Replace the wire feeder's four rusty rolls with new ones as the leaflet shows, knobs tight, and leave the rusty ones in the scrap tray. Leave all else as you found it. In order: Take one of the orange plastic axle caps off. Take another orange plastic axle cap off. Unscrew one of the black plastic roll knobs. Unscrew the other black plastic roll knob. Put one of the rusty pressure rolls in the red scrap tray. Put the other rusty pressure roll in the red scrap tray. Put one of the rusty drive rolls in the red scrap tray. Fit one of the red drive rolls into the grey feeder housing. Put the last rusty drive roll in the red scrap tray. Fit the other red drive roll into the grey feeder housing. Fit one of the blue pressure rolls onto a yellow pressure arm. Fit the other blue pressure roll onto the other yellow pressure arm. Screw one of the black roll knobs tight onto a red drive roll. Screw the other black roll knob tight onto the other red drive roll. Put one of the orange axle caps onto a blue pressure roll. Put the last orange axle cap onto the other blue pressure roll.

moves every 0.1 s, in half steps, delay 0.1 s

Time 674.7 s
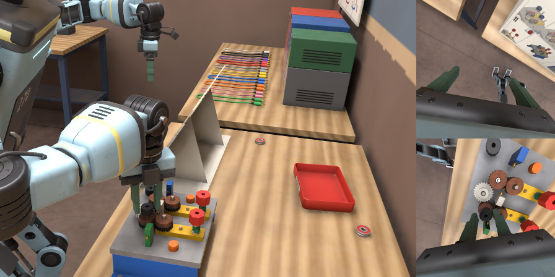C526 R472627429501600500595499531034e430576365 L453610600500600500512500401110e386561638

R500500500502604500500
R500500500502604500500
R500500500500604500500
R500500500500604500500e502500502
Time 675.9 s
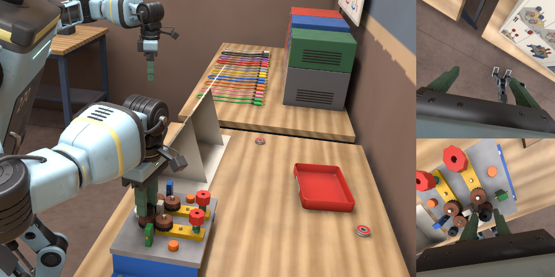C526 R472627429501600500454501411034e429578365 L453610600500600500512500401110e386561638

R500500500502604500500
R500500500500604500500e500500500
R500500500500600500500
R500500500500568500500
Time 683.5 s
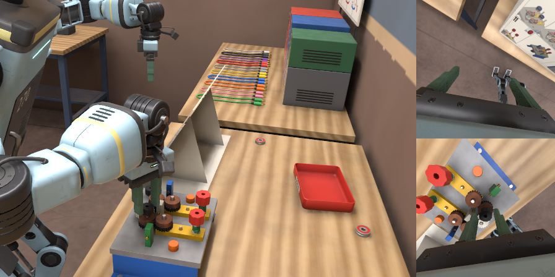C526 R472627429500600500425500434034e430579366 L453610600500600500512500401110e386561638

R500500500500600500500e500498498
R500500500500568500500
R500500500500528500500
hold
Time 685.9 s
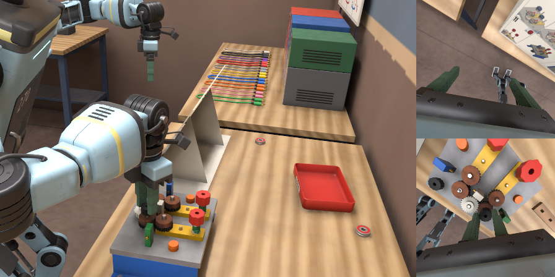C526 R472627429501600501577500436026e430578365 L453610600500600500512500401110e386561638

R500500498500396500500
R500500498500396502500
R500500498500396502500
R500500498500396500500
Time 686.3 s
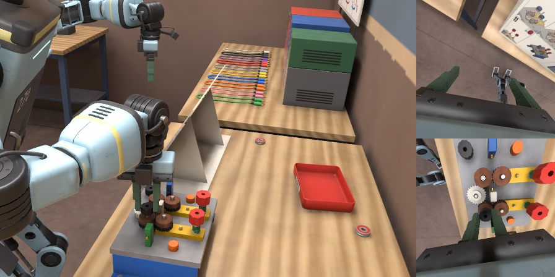C526 R472627429501600501600499509026e430576365 L453610600500600500512500401110e386561638

R500500498500396500500
R500500498498398500500e502492500
R500500498498398500500
R500500498500396500500
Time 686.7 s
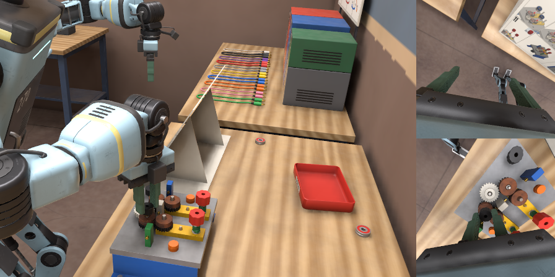C526 R472627429501600501564499577026e430576365 L453610600500600500512500401110e386561638

R500498498500396500500
R500498500498396500500
R500498500498396500500
R500498500500396500500
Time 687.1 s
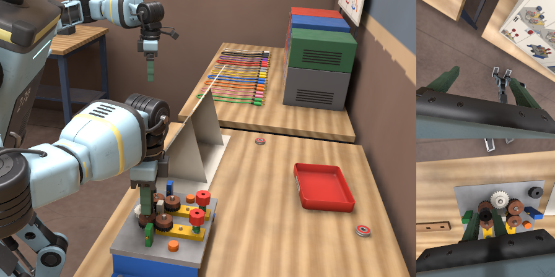C526 R472626429500600501491499600026e430575365 L453610600500600500512500401110e386561638

R500496500500396500500e499490496
R500498500500400500500
R500498500500432500500
R500500500500472500500
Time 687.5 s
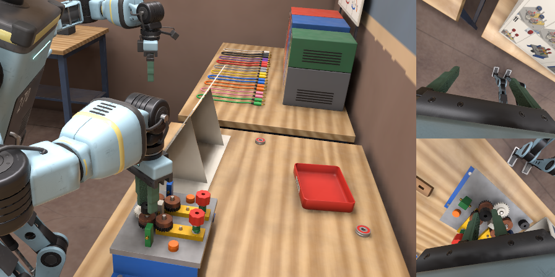C526 R472626429500600501426500568026e430574365 L453610600500600500512500401110e386561638

hold
hold
R500492500
R500484500
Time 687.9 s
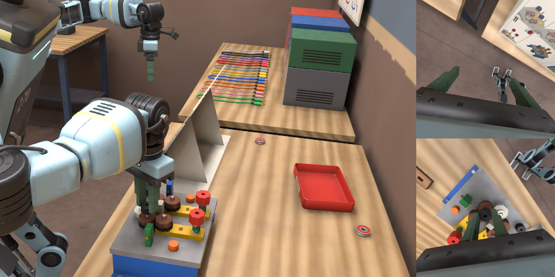C526 R472626429500600501422500563026e430574365 L453610600500600500512500401110e386561638

R500476500
R498474498500508500500
R494474491500540500500
R487478482500576500500
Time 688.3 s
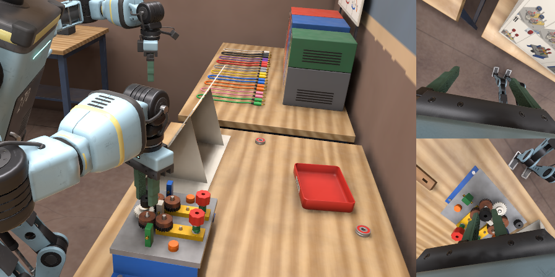C526 R472621429501600501427500568026e430573365 L453610600500600500512500401110e386561638

R472486468500592500500
R462496456500594502500
R462514456500594502500
R469532463500596500500
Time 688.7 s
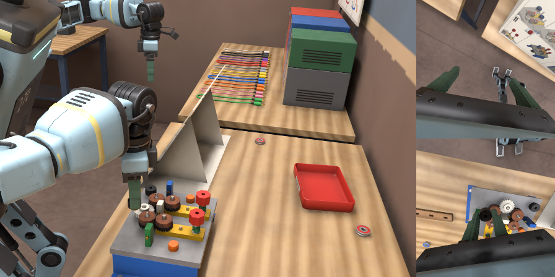C526 R466619421500600501486499599026e423571360 L453610600500600500512500401110e386561638

R482548479498596500500e471496485
R493554493500594500500
R500548500500594500500
R500538500500588500500
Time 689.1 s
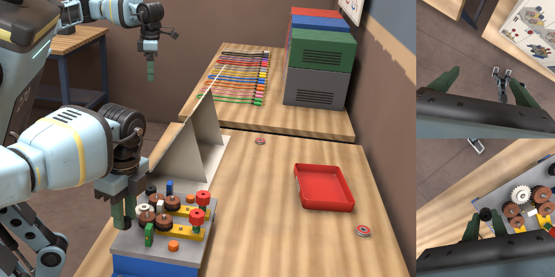C526 R462629418500600501554499584026e416570356 L453610600500600500512500401110e385561638

R500530500500554500500
R500526500500520500500
R500520500
R500512500
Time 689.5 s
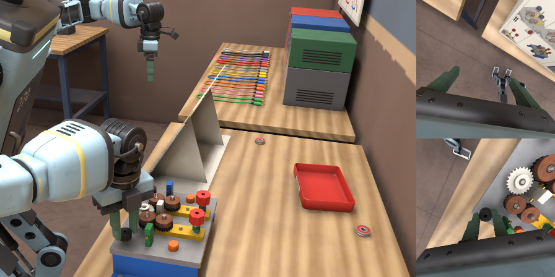C526 R462635418500600501579500561026e416573356 L453610600500600500512500401110e386561638

R500506500
hold
hold
R500502500500500500517
hold
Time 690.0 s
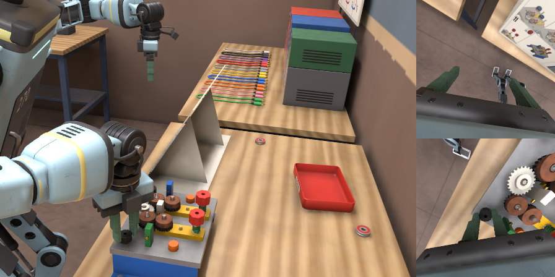C526 R462636418500600501579499561026e416573357 L453610600500600500512500401110e386561638

hold
hold
R500494500
R500484500
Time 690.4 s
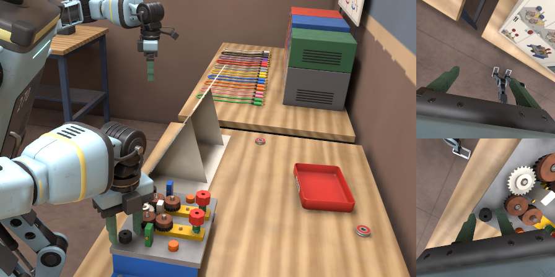C526 R462637418500600501579499561043e416573357 L453610600500600500512500401110e386561638

R500468500
R500454500
R507444507500490500500
R518440521500470500500
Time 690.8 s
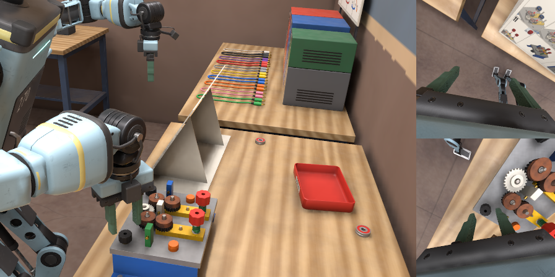C526 R462629418500600501578499562043e416572356 L453610600500600500512500401110e386561638

R536454544500456500500
R557478569500450500500e587514554
R570496583500450500500e597516568
R572500587500452500500e593514575
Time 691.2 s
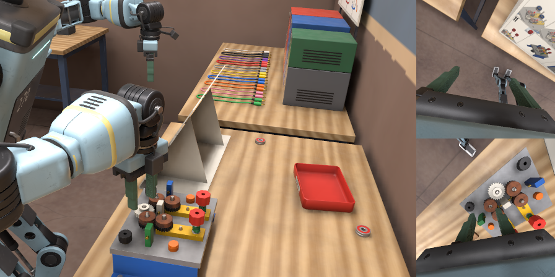C526 R472621429500600501554499584043e427573363 L453610600500600500512500401110e386561638

R563508578500452498500
R547520561500450498500
R529532536500462500500
R513538514
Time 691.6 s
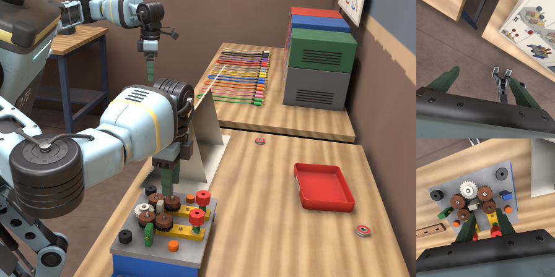C526 R484624444500600501520499598043e444576378 L453610600500600500512500401110e386561638

R505536503502496498500
R500534500
R500528500
R500520500
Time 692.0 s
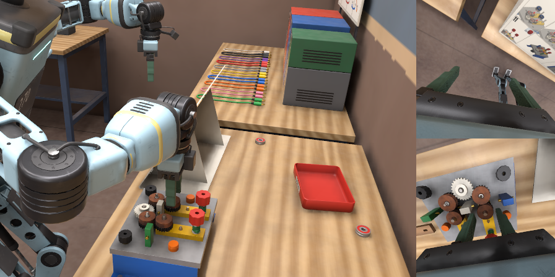C526 R485631445500600501516499599043e445579380 L453610600500600500512500401110e386561638

R500510500
R500504500
hold
hold
R500500500500500500460
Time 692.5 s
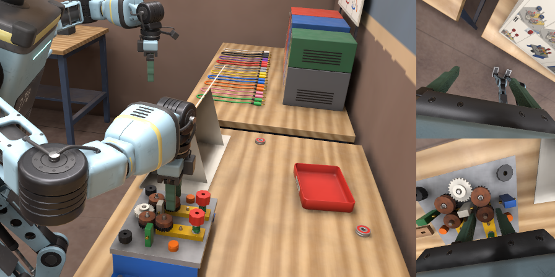C526 R485633445501600501516499599043e445581380 L453610600500600500512500401110e386561638

R500500500500500500460
R500500500500500500464
hold
R500498500
R500492500
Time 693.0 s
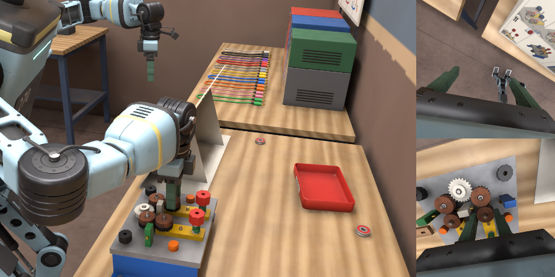C526 R485633445501600501516498599035e445581380 L453610600500600500512500401110e386561638

R500480500
R500466498
R502456500
R521450502
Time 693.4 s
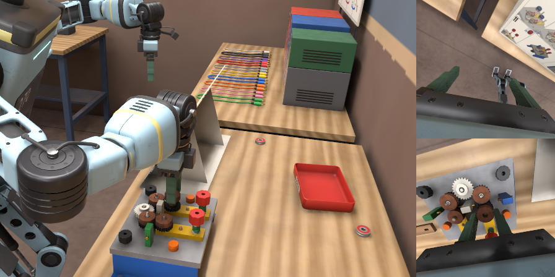C526 R485628445501600501516498599035e445579379 L453610600500600500512500401110e386561638

R546450506498500500500
R575466511
R596482513e541482558
R604490514498500500500e542482566
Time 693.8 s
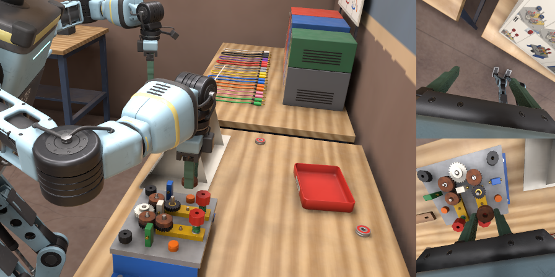C526 R497619447500600501516499599035e450575385 L453610600500600500512500401110e386561638

R602492512e541484570
R581496510
R556492506
R529496503
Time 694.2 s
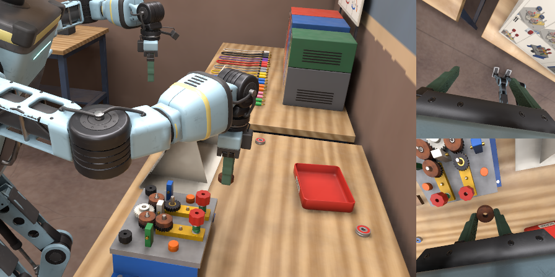C526 R517618450499600500516500599035e458572399 L453610600500600500512500401110e386561638

hold
hold
hold
B503501500
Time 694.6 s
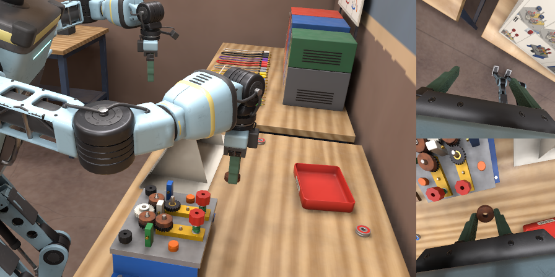C526 R519617450500600500516500599035e459571402 L453610600500600500512500401110e386561638

B510505500
B520510500
B530516500
B539520500
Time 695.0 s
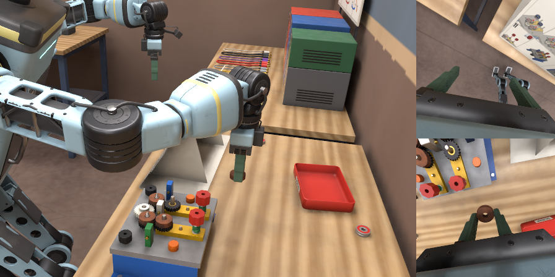C526 R524617453501600501516499599035e463571404 L457609603501600500512500401110e389561641

B547524500
B552527500
B556529500
B558530500
